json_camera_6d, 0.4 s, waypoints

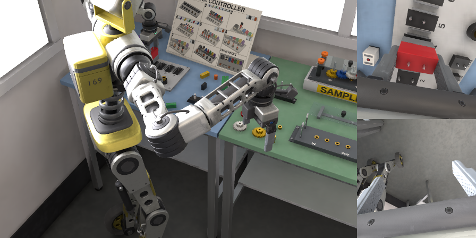R 219 39 1266, 4 75 67, 38 60 -70, 110. L -119 -307 2089, 4 75 66, -48 60 -64, 55. Base. Camera 1232, -4 -75 -67
{"right": {"position": [0.219, 0.039, 1.266], "rotation": [0.924, -0.282, 0.260, 0.381, 0.604, -0.700], "gripper": 0.110}, "left": {"position": [-0.119, -0.307, 2.089], "rotation": [0.875, 0.295, -0.384, -0.483, 0.596, -0.641], "gripper": 0.055}, "base": [0.000, 0.000, 0.000]}

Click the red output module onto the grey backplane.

{"right": {"position": [0.219, 0.039, 1.266], "rotation": [0.924, -0.282, 0.260, 0.381, 0.604, -0.700], "gripper": 0.110}, "left": {"position": [-0.119, -0.296, 2.099], "rotation": [0.873, 0.298, -0.387, -0.487, 0.595, -0.639], "gripper": 0.045}, "base": [0.000, 0.000, 0.000]}
